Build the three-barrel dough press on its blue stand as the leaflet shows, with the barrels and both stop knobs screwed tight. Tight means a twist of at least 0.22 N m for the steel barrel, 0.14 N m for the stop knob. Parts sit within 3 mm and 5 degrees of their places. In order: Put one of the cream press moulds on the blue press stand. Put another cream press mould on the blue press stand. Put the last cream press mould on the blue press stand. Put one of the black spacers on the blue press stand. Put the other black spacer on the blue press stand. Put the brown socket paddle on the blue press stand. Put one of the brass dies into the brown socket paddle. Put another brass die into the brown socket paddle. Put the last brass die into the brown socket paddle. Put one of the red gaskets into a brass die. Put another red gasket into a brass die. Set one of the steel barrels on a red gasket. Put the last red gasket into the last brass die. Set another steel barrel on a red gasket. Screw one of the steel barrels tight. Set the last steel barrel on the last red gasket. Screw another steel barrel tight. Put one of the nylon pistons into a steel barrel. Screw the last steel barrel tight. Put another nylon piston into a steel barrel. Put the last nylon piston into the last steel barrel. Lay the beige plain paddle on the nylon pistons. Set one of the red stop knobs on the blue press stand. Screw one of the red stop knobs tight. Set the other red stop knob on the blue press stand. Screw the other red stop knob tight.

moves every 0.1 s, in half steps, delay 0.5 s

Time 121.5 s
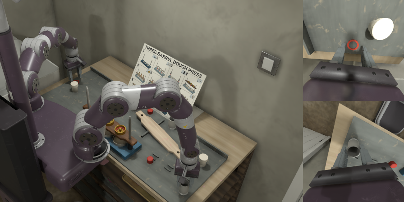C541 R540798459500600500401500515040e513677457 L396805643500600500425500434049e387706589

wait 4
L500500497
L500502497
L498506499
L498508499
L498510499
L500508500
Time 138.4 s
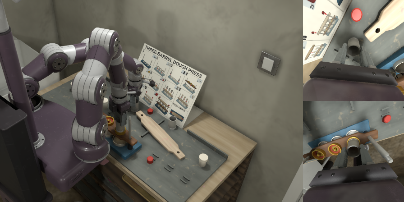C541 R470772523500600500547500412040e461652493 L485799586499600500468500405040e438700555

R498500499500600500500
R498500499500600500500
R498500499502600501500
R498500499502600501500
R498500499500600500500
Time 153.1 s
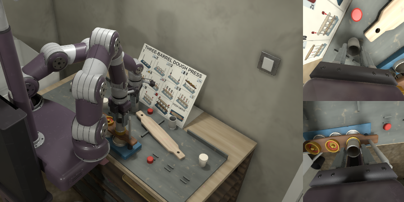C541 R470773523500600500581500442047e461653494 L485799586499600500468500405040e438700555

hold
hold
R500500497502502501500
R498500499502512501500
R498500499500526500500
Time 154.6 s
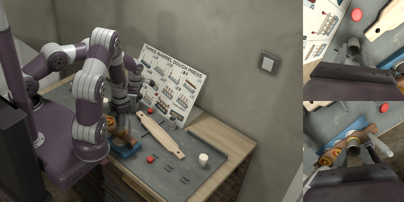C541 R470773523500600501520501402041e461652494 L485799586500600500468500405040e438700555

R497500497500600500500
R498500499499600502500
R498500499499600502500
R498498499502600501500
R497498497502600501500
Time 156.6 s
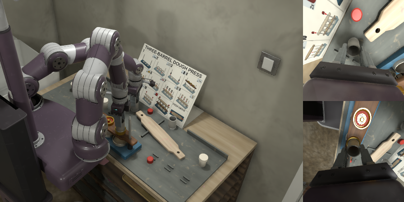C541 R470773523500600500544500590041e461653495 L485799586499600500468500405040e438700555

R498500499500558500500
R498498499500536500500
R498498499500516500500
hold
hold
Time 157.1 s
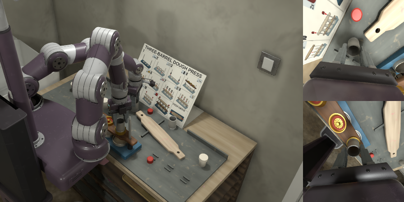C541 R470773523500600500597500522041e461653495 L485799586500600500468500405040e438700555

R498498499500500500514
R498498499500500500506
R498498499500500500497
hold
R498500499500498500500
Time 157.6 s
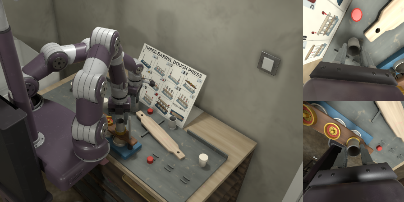C541 R470773523500600500600500499041e461653495 L485799586499600500468500405040e438700555

R500500497500486500500
R500498497502470501500
R498498499502446501503
R498498499501422498500
R498498499501408498497
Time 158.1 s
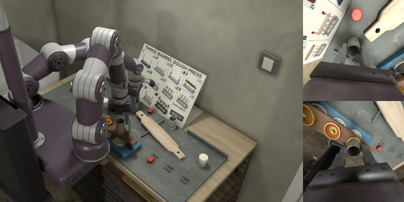C541 R470773523500600500600500499049e461653495 L485799586499600500468500405040e438700555

R497498497500400500500
R498500499500396500500
R498500499500396500500
R498498499500396500500
R498498499500396500500
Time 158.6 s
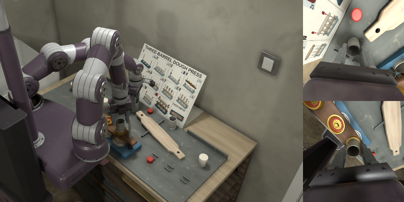C541 R470773523500600501592500538052e461653495 L485799586499600500468500405040e438700555

R498498499501396498503
R498498499501396498500
R498498499500396500497
R498498499500398500500
R498498499500404500497
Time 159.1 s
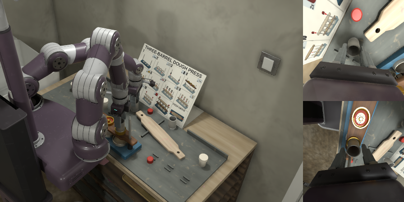C541 R470773523499600500511500599049e461653494 L485799586499600500468500405040e438700555

R498500499500412500500
R498500499500434500500
R498498499501460498500
R498498499501482498500
R498498499500494500500
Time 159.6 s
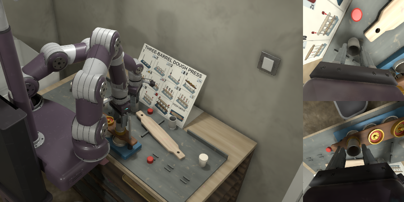C541 R470773523499600500424499565047e461653494 L485799586499600500468500405040e438700555

hold
R498498499500500500497
hold
R498498499500500500497
hold
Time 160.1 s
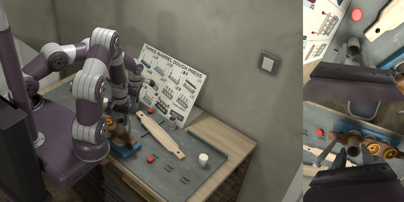C541 R470773523500600500404500527047e461653494 L485799586499600500468500405040e438700555

R498500499500502500497
hold
hold
R498500499500506500500
R498500499500514500500
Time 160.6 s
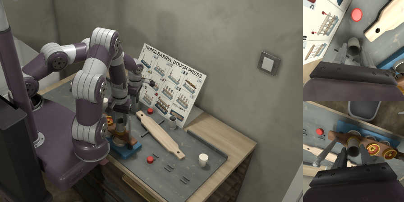C541 R470773523499600500404499526040e461653494 L485799586500600500468500405040e438700555

R498500499500526500500
R498500499500536500500
R498500499500546500500
R498500499500552500500
R498500499500552500500
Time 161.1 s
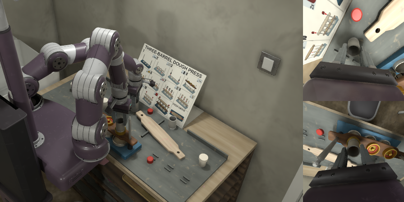C541 R470773523499600500404499529040e461653494 L485799586500600500468500405040e438700555

R498500499500552500500
R498500499500554500500
R498498499500554500500
R498498499500554500500
R498498499500554500500
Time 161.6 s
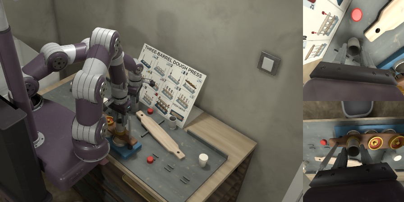C541 R470773523499600500421499561040e461653494 L485799586500600500468500405040e438700555

R500500497500554500500
R500500497500554500500
R500500497500554500500
R500500497500554500500
R500500497500554500500
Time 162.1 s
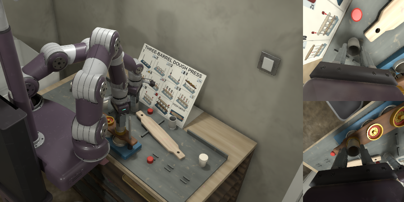C541 R470773523500600500465500594040e461653494 L485799586500600500468500405040e438700555

R500498497500552500500
R500500497500552500500
R500500497500554500500
R500500497500554500500
R500498497500554500500
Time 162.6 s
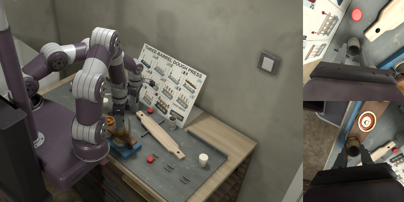C541 R470773523500600500516500599040e461653494 L485799586500600500468500405040e438700555

R498498499500556500500
R498498499500556500500
R498498499500554500500
R498498499500554500500
R498498499500554500500
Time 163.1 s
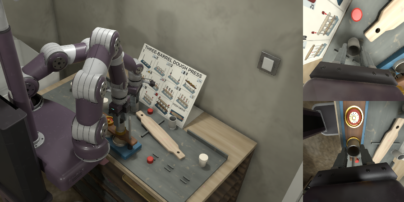C541 R470773523500600500557500582041e461653495 L485799586499600500468500405040e438700555

R498500499500554500500
R498500499500550500500
R498498499500542500500
R498498499500530500500
R498498499500518500500
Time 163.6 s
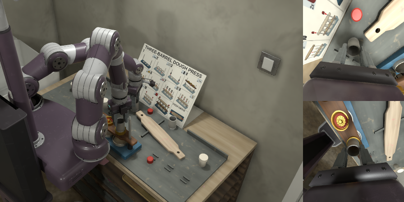C541 R470773523500600500592500538041e461653495 L485799586499600500468500405040e438700555

R498498499500510500500
hold
hold
R498500499500500500505
hold
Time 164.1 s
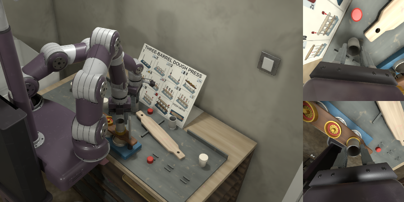C541 R470773523500600500600500503040e461653495 L485799586499600500468500405040e438700555

hold
R498500499500504500500
R498500499500506500500
R500500500500510500500
R500500500500512500500
R498498499500512500500
R498498499500510500500
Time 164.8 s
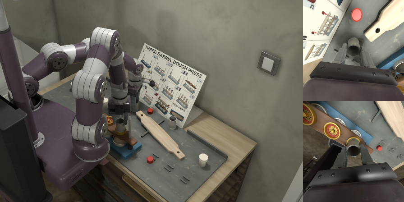C541 R470773523500600500600500499041e461653495 L485799586499600500468500405040e438700555

R498500499500508500500
R500500497500508500500
hold
hold
R498500499501500498490
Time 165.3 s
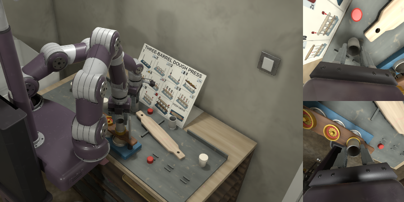C541 R470773523500600500600500491041e461653495 L485799586499600500468500405040e438700555

hold
hold
R498500499500502500500
hold
R498500499500504500500
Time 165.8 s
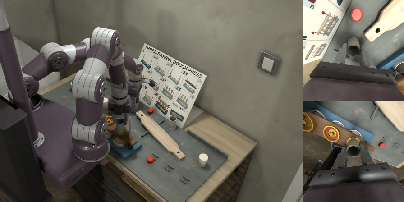C541 R470773523500600500599500487040e461653495 L485799586500600500468500405040e438700555

hold
hold
R500500497500502500514
R500500497500502500508
hold
hold
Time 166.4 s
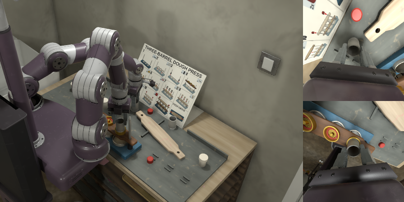C541 R470773523500600500599500486040e461653495 L485799586500600500468500405040e438700555

hold
hold
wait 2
R497488500 L498494499
R500480500 L497492500
R504472498500496500500 L497488500
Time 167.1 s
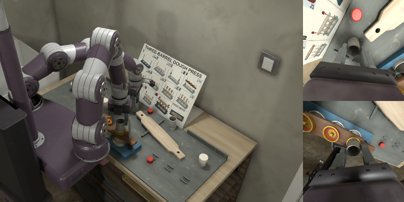C541 R470774523500600500599500485048e461653495 L485799586499600500468500405040e438700555

R510468498500492500500 L498484499
R524474503500484500500 L498480499
R540486503500474500500 L497474497
R549494505500468500500 L497470497
R553496507500464500500 L496468499e493482496
R556496506500464497500e529506507 L492464501500498500500
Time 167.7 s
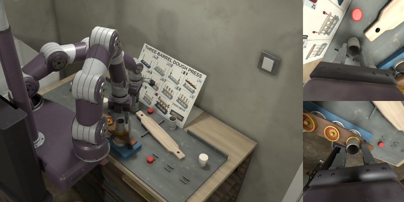C541 R471769523500600500599500487048e461649491 L484797587500600500468500405040e438698555

R554494505500464497504 L486460498500496500500
R554494505501462498500 L481460497500494500500
R554498505501462498500 L476464494499492502500
R556496506500464497497 L473460497500490500500
R554496505498464499500 L470462498500488500500
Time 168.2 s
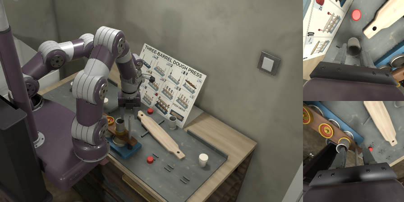C541 R483766525499600500599501514048e467650490 L484790586500600501468500405040e436692554

R547498507501464498500 L467464498500488500500
R540500509501464498500 L467464498499488502500e474472496
R532504509500462497500e518514510 L466464497499490502500
R523506510500462497500 L467466492500490500500
R519506509501464498500 L468470491500488500500
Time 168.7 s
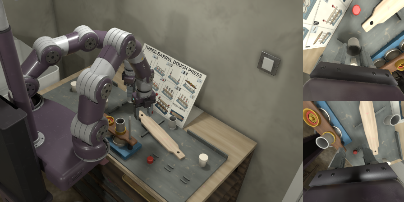C541 R497766526499600500590501544049e474652492 L479781586500600501474501403040e433683553

R519508509500464500500 L468476485499488502500
R520506510500464500500 L469478478499488502500
R519508509500464500500 L470484474500488500500
R519506512501464498500 L468486469500488500500
R519506512501464498500 L468488467500486500500
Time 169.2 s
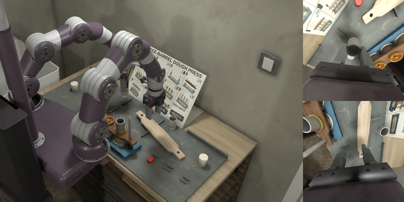C541 R508767529500600500566500575049e481656494 L470772585500600501486501401040e425671551

R519506509501464498500 L467490465499486502500
R519508509500464500500 L467492465499488502500
R519508509500464500500 L469492465500488500500
R520506510501464498500 L469492465500486500500
R520506510501464498500 L469492465499486502500e477486477
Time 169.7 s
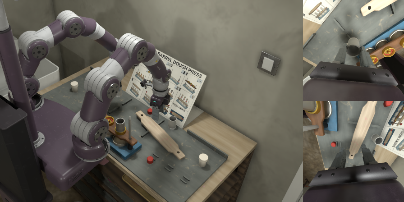C541 R513769532499600500540500592049e484659496 L463768579500600500496500400040e420665547

R520506510500464500500 L469492465499488502500
R520506510500464500500 L469494462499488502500
R519506509501462498500 L472496462500488500500
R518508510501462498500 L474498463500488500500
R518508513501464498500 L474500463500490500500
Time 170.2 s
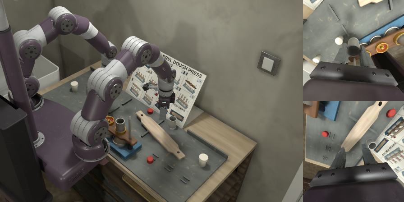C541 R520771535499600500502500600049e488665499 L453766569500600500511500401040e413658540

R514512518500464500500 L475504465500490500500
R510514522500464500500 L477506469499490502500
R509514524501464498500 L480506474497492500500
R509514524501464498500 L483506480498494499500
R509516524501464498500 L486508485
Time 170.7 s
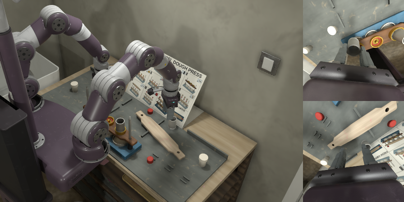C541 R525774538499600500470500596049e491669500 L447766560500600500521500402040e409655535

R509516524501466498500 L489510491500498500500
R507514522500468500500 L494508495
R506512521500468500500 L495506496
R505512518501470498500
R504510517501474498500 L497498497
